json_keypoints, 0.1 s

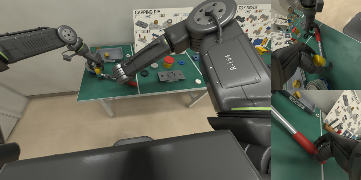R 485 -11 29, 0 0 -100, 94 -35 0, 22, tips 12 21 104, 19 56 105, 5 55 105, -9 36 47, -18 35 42. L 546 159 96, 9 16 -98, 6 98 16, 27, tips 12 -12 104, 12 -67 106, 5 -37 62, -8 -34 55, -18 -33 49. Base. Camera 123 -8 479, 54 -7 -84, -13 -99 0
{"right": {"points": [484.2, -11.2, 149.1, 465.3, -3.9, 29.0, 504.4, -18.4, 29.2], "thumb": [11.8, 21.1, 104.2], "index": [19.3, 55.7, 105.1], "middle": [4.5, 55.1, 104.9], "ring": [-8.9, 35.9, 46.9], "little": [-18.3, 34.9, 42.5]}, "left": {"points": [536.1, 140.4, 214.2, 547.7, 182.3, 100.0, 544.9, 136.3, 92.4], "thumb": [12.5, -12.2, 104.3], "index": [12.4, -66.5, 105.6], "middle": [5.3, -36.5, 61.9], "ring": [-8.1, -33.5, 55.1], "little": [-18.4, -33.1, 49.0]}, "base": [0.0, 0.0, 0.000]}

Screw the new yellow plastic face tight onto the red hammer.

{"right": {"points": [484.0, -11.0, 146.4, 471.8, -6.5, 26.3, 497.0, -15.9, 26.4], "thumb": [13.4, 39.1, 99.2], "index": [18.8, 47.0, 102.2], "middle": [5.1, 48.9, 102.5], "ring": [-9.1, 36.1, 46.8], "little": [-18.0, 34.9, 42.5]}, "left": {"points": [536.1, 139.6, 214.5, 538.1, 180.4, 99.2, 554.9, 136.9, 93.7], "thumb": [12.8, -11.7, 104.3], "index": [12.2, -66.3, 105.7], "middle": [5.3, -36.4, 62.2], "ring": [-8.1, -33.6, 54.6], "little": [-17.4, -33.1, 50.4]}, "base": [0.2, 0.1, 0.000]}
